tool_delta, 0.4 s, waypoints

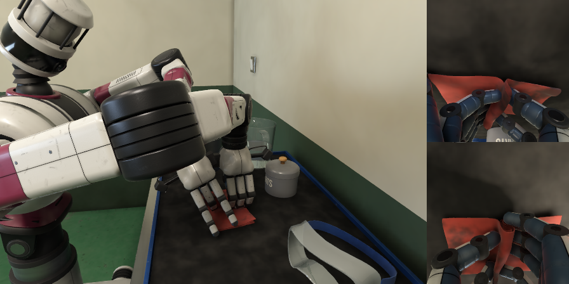R 47 366 580, 1 100 -2, 30 -2 -95, 6, tips 0 -6 136, 23 16 143, 0 18 143, -23 17 143. L -8 367 562, 35 93 12, -30 -1 95, 1, tips 0 16 140, 23 -94 136, 0 -2 136, -23 -96 135. Camera 1341, 0 34 94, 100 1 0

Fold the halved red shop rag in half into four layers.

R500497505500500500508t500491507i500499502m500499503r500500503 L500504502499500500561t500526507i500491492m500464512r500492493
